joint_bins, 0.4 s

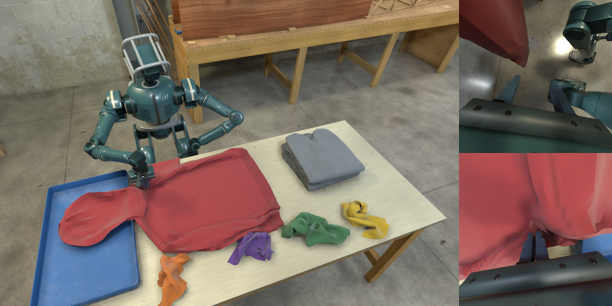R joints 81 23 -69 73 -99 108 47, 537 -136 847, -9 0 -100, 0 -100 0, 4. L joints 59 50 -108 126 -141 52 1, 280 108 599, 11 -32 -94, -99 -2 -11, 60. Torso joints 246. Base. Camera 1502 -20 1938, -68 23 -70, 32 95 0

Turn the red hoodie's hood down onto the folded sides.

128 128 128 128 128 128 128 0 120 127 127 121 118 119 129 139 128 128 128 128
